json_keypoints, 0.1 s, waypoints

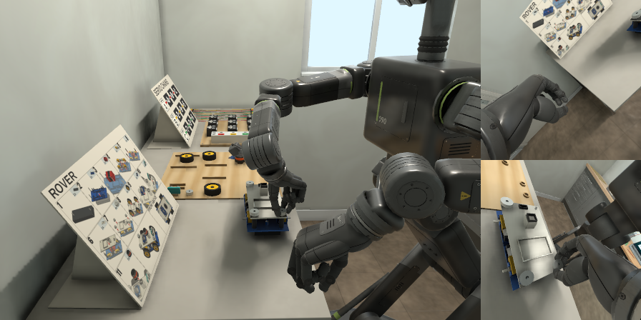R 373 32 82, 0 -1 -100, -83 -56 0, 16, tips 14 31 124, 24 62 125, 6 61 125, -10 40 64, -21 39 57. L 429 383 151, 0 0 -100, -91 42 0, 5, tips 15 -37 124, 24 -56 125, 6 -57 125, -10 -40 66, -22 -39 60. Base. Camera 641 809 551, -18 -91 -38, -98 20 0
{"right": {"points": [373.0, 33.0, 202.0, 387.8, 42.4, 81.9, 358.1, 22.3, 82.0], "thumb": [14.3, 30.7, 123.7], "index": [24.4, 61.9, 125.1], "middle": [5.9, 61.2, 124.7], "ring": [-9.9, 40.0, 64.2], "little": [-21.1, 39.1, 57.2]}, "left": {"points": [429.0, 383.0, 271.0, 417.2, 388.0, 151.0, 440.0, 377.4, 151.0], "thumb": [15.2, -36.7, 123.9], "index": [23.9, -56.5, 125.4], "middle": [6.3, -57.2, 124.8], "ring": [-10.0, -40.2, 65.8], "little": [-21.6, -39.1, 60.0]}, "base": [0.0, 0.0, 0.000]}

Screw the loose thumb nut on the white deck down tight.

{"right": {"points": [372.5, 31.9, 202.8, 383.4, 32.6, 82.9, 362.6, 30.9, 82.8], "thumb": [17.3, 47.7, 117.7], "index": [22.4, 51.9, 122.1], "middle": [5.4, 53.2, 121.3], "ring": [-9.9, 39.9, 61.2], "little": [-20.1, 40.1, 54.2]}, "left": {"points": [429.0, 382.9, 271.2, 417.2, 387.6, 151.2, 440.3, 377.2, 151.2], "thumb": [15.2, -36.0, 124.2], "index": [23.8, -56.0, 125.0], "middle": [6.6, -55.9, 125.1], "ring": [-10.1, -40.0, 66.2], "little": [-21.4, -39.2, 60.0]}, "base": [0.3, 0.6, 0.000]}
